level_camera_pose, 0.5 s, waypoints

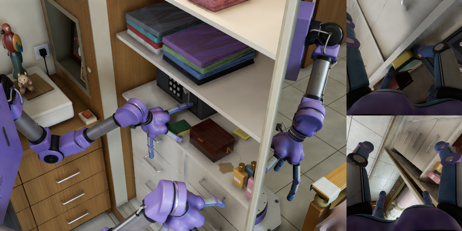R 59 1050 780, 25 89 38, 85 -38 35, 195, tips 0 -110 179, 109 0 179, 0 109 179, -109 0 179. L -1 1149 1333, 57 72 39, -56 0 83, 78, tips 0 49 179, 143 0 160, 0 -49 179, -145 0 158. Camera 1166, 0 62 78, 100 0 0
R515762445525589538585462535195t500500500i500500500m500500500r500500500 L500787583557572539444500583078t500500500i500500500m500500500r500500500

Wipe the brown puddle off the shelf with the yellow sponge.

L500786583541587528444500583070t500498500i503500498m500503500r499500500
